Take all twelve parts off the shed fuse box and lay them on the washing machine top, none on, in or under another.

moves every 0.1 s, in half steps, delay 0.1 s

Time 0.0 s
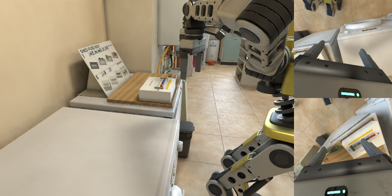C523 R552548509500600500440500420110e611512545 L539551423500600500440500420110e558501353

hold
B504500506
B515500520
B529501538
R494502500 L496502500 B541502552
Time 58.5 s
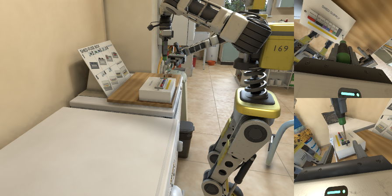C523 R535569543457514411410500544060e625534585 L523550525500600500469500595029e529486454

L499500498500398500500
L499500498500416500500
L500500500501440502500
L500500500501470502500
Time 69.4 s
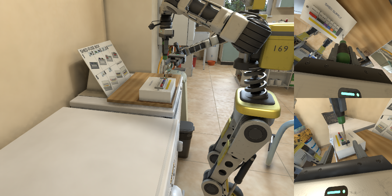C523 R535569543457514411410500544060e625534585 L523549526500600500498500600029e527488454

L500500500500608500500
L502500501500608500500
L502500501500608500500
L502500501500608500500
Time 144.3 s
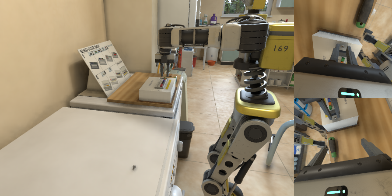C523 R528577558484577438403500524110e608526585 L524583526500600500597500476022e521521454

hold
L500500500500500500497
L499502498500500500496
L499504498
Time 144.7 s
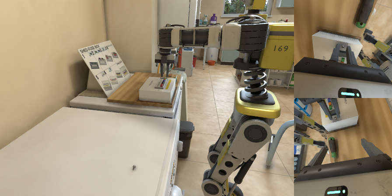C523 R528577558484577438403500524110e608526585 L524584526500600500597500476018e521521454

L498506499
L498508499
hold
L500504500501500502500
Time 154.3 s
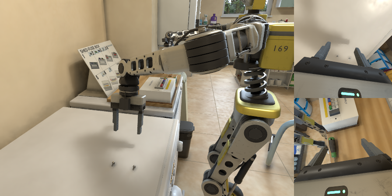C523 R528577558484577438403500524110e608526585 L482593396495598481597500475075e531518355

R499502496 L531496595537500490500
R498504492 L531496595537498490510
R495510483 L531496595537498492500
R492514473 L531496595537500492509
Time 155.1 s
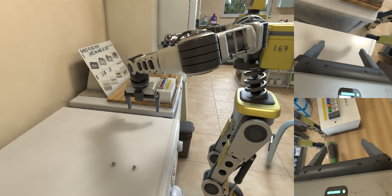C523 R525582549484577438403500524110e604528584 L496591439509592537597500476110e527521359

R487530448 L529494585533500491500
R489530453 L527496582529500494500e483514521
R491528461 L523500573524500495500e482512524
R493524469 L519502565517500495500e479512529
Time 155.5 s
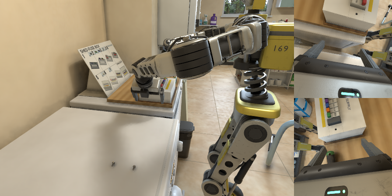C523 R523587539485577438403500523110e601530583 L502590455514582555597500476110e525523363

R494520479 L515508554510500497500
R496514485 L514510542506500498500
R497510490 L511508532
R498506494 L505506524
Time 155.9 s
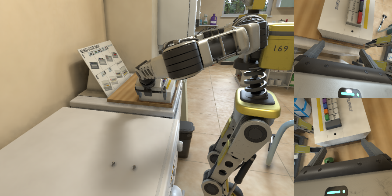C523 R522591534485577438403500523110e599532581 L505591467516577562597500476110e521526368

R499504498 L502506516
L503504510
L501502504
hold
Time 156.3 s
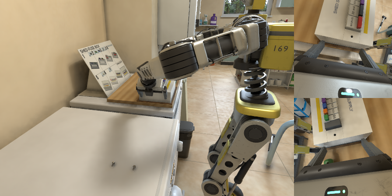C523 R522592533485577438403500523110e599533581 L506592471516577562597500476110e519527372

hold
L500500500
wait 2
L501500502
R498500499 L501498504
R496500495 L502498506
R498500492 L502500506501500502500
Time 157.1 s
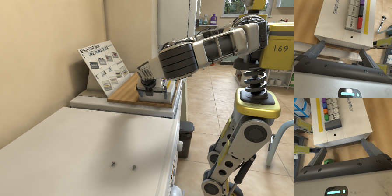C523 R521592533485577438403500523110e598533581 L506592471516576562597500476110e518527372

R498500492 L502500508
R498500492 L502498508
R498500492 L504498507
R498500492 L505500509500500500500
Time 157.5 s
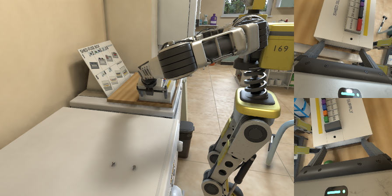C523 R521593532485577438403500523110e598533581 L507592472515577562597500477110e518527372

R497498490
L503498512
L503496512
R499496490 L505494511
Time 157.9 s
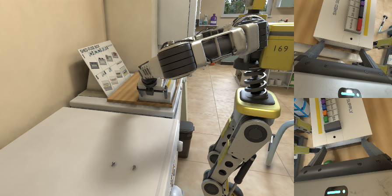C523 R521592532485577438403500523110e598533581 L507593472515577562597500477110e518527373

R499492490 L505492511
R497490490 L505488511
R497488490 L503486512
R497488490 L503486512
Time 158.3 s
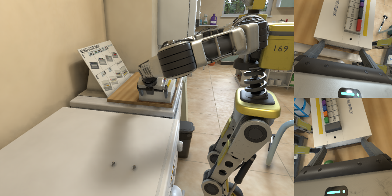C523 R521591532485577439403500523110e598532581 L507592472514578561597500477110e518526373

R499486490 L505484511
R499486490 L505484511
R499486488 L503486512
R497488488 L503488512
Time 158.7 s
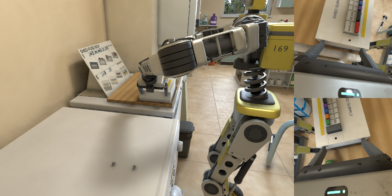C523 R521589532485578439403500523110e598531581 L507589472514578561597500477110e518525372

R497490490 L503488512
R499494490
R499496490 L503492512
hold
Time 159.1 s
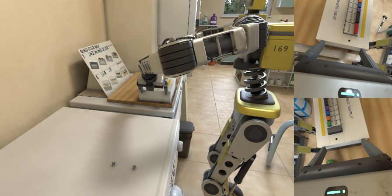C523 R521587532485577438403500523110e598531581 L507587472514577562597500477110e518525372

hold
hold
hold
L499502498
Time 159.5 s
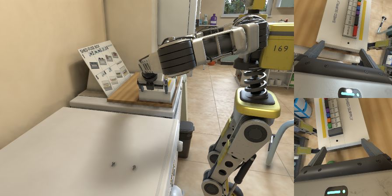C523 R521587531485577438403500523110e598531581 L507587474515577562597500476110e518525373

R500502500 L499502496
R501504504 L498504494
R502508506 L498504494
R502512508 L498508494
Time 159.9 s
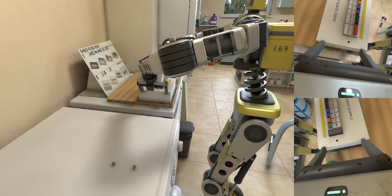C523 R521587531485576437403500523110e598531581 L507587473515577562597500477110e518525372

R502518508 L496514495
R502524506500500500500 L496520495
R503530503 L497524497
R500526500 L498522501
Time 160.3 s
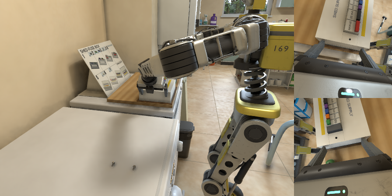C523 R521590532486576437403501523110e598532581 L507591472515577563597500477110e519526372

R499520498 L501518502
R499516496 L503516503
R496510495 L502512506
R498506492 L500508508
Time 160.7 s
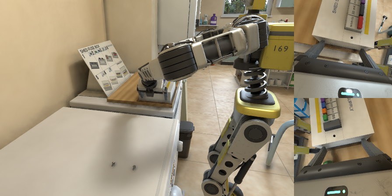C523 R521594532485576437403500523110e598534580 L507595472515577562597500477110e518528373

R497504488 L501504510
R498502486 L503502512
R496498485 L504498513
R497498482
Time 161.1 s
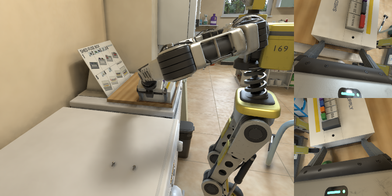C523 R521595532485577438403500523110e597534580 L506596472515578561597500477110e518528373

L504496515
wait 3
R497496482 L506494515
R497494482 L506492515
R497492482e494494500
